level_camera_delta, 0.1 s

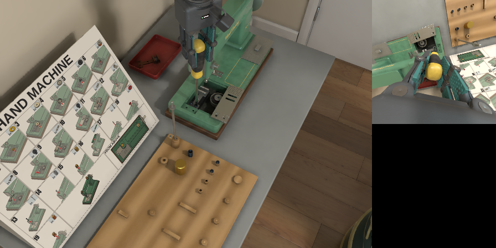R 20 609 617, 0 100 0, -89 0 -46, 27. Base. Camera 840, -1 82 57, 100 1 0

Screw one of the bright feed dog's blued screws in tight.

R501502499500515500473 B500500500
